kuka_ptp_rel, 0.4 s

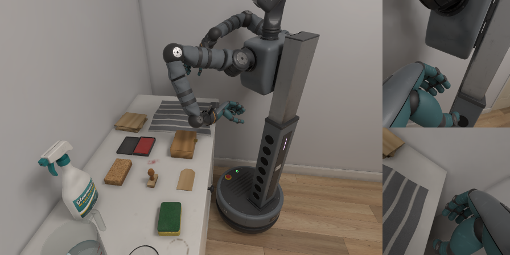R joints 111 -8 -93 97 74 -70 75, 344 201 995, 0 0 -100, 80 60 0, 44, tips 15 17 124, 21 76 125, 4 76 125, -12 77 122, -28 79 109. L joints -42 116 -76 121 10 75 27, -34 223 928, -53 -71 -46, -66 69 -31, 44, tips 15 -18 125, 21 -76 125, 4 -76 125, -12 -77 122, -27 -79 109. Torso joints 684. Camera -558 851 1461, 66 -46 -60, -58 -81 -3

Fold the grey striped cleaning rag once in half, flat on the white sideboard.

R: PTP_REL {A1 -8.02, A2 -2.81, A3 0.14, A4 -2.91, A5 -6.99, A6 -0.51, A7 -3.02}
R: GRIP(44.4)
L: PTP_REL {A1 6.78, A2 10.27, A3 10.77, A4 -3.40, A5 -8.01, A6 8.11, A7 -3.38}
L: GRIP(43.8)
